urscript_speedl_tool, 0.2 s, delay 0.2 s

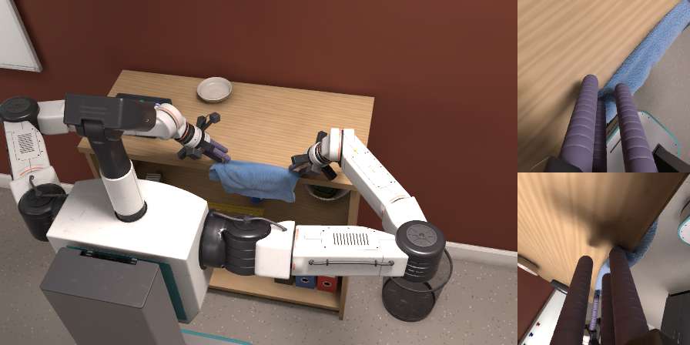R 41 1325 1171, -47 79 40, 59 62 -52, 24. L -184 1324 1224, 59 79 16, 60 -31 -73, 24. Camera 1731, -4 75 66, 100 6 0

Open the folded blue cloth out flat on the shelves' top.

speedl(in_tool([0.060, -0.020, 0.015, 0.00, 0.00, 0.00]), a=5) # right
rq_move(201) # right
speedl(in_tool([0.048, -0.029, 0.020, 0.00, 0.00, 0.00]), a=5) # left
rq_move(201) # left
